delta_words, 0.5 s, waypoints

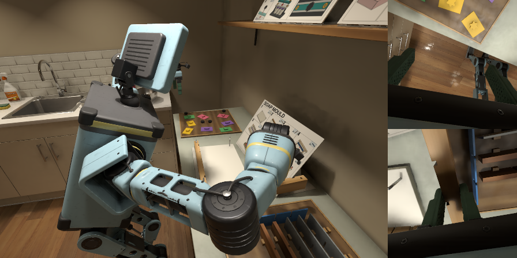R 224 520 497, 0 100 1, 21 1 -98, 24. L -121 393 1202, 0 100 0, 33 0 -94, 110. Base. Camera 674, -2 49 87, 100 4 0

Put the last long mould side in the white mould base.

R left 82 up 32 away 71 ccw 34 close 24 L right 0 B500500500
